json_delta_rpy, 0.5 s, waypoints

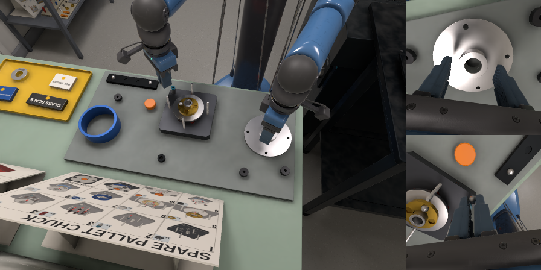R 433 -210 89, 0 -1 -100, -62 -79 0, 10. L 486 117 56, 0 0 -100, 97 -26 0, 65. Base. Camera 853 40 659, -44 -14 -89, -29 96 -1

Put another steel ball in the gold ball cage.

{"right": {"position": {"x": 18.2, "y": 79.6, "z": 8.4}, "rotation": {"roll": 0.4, "pitch": 0.0, "yaw": 32.6}, "grip": 0.00}, "left": {"position": {"x": -0.1, "y": -0.1, "z": 0.3}, "rotation": {"roll": -0.2, "pitch": 0.2, "yaw": 0.0}}, "base": {"forward": 0.1, "left": 0.0, "turn_left": 0.0}}
